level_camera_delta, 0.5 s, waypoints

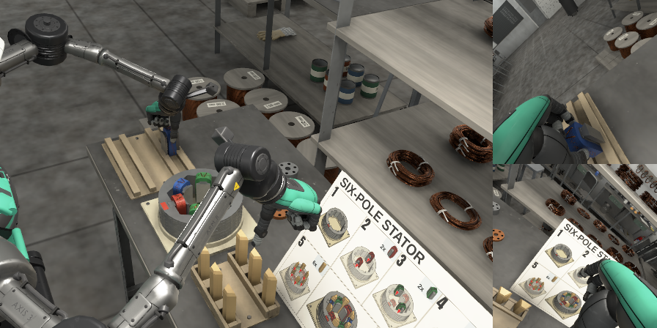R 100 667 667, 0 100 0, 88 0 48, 72, tips 15 -12 123, 15 106 124, 6 44 75, -10 40 66, -21 39 59. L -173 862 1216, -1 100 0, 47 1 -88, 19, tips 16 -23 124, 15 -72 125, 7 -43 70, -10 -40 62, -21 -39 56. Camera 1742, 3 62 79, 100 -4 0

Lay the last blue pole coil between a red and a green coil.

R500500500500500500499t500500500i500500500m500499500r500500500l501500500 L503416492500504499485t502475493i503525493m500500495r499500496l500500497
